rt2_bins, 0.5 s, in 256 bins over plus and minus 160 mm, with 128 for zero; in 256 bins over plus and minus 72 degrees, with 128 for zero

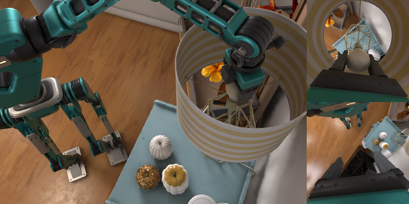R 280 47 1356, 0 0 -100, 0 100 0, 94. L 406 605 1146, 0 0 -100, 100 -4 0, 60. Camera 684 348 1809, -44 7 -89, 35 93 -10

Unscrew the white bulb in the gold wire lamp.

0 128 128 128 128 128 128 0 128 128 128 128 128 167 103
